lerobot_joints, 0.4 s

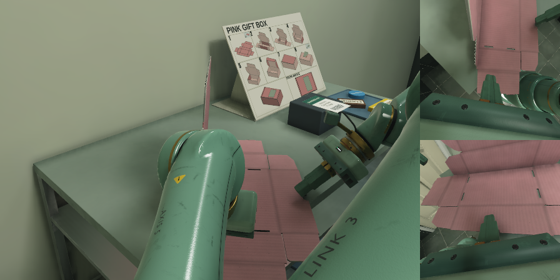R joints 53 47 -98 119 14 -36 60, 369 -54 851, 42 65 -64, 84 -54 0, 0. L joints 6 61 -26 134 77 -76 15, 344 218 907, 27 -41 -87, -82 -57 1, 0. Torso joints 370. Base. Camera 42 533 1290, 64 -62 -45, -70 -72 1
{"right_j1.pos": 53.0, "right_j2.pos": 47.4, "right_j3.pos": -98.5, "right_j4.pos": 119.3, "right_j5.pos": 13.6, "right_j6.pos": -35.7, "right_j7.pos": 60.3, "right_grip.pos": 0, "left_j1.pos": 6.1, "left_j2.pos": 61.0, "left_j3.pos": -26.3, "left_j4.pos": 133.6, "left_j5.pos": 77.3, "left_j6.pos": -75.6, "left_j7.pos": 14.7, "left_grip.pos": 0, "t1.pos": 370.5, "forward.pos": 0.0, "left.pos": 0.0, "turn_left.pos": 0.0}

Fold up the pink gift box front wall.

{"right_j1.pos": 54.2, "right_j2.pos": 49.9, "right_j3.pos": -101.3, "right_j4.pos": 122.3, "right_j5.pos": 12.1, "right_j6.pos": -33.9, "right_j7.pos": 58.9, "right_grip.pos": 0, "left_j1.pos": 6.4, "left_j2.pos": 52.2, "left_j3.pos": -31.3, "left_j4.pos": 139.7, "left_j5.pos": 63.2, "left_j6.pos": -89.1, "left_j7.pos": 42.3, "left_grip.pos": 0, "t1.pos": 368.4, "forward.pos": 0.2, "left.pos": 0.2, "turn_left.pos": 0.0}
